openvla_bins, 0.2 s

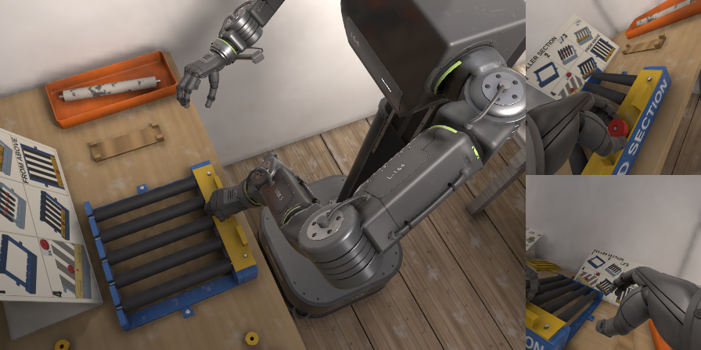R -149 -164 1132, -24 91 34, -74 6 -67, 50, tips 12 8 105, 20 70 106, 5 71 105, -9 33 56, -18 33 50. L -82 80 1124, -6 48 87, 100 4 5, 26, tips 13 -20 104, 20 -59 105, 4 -58 105, -8 -36 47, -18 -35 43. Base. Camera 1905, 7 -48 -88

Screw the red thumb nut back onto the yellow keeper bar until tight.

128 128 128 128 128 128 158 128 128 128 128 128 128 128 128 128 128 128 128 128 128 128 129 127 128 122 167 199 34 129 127 127 128 128 128 128 128 128 128 128 128 128 128 128 128 128 128
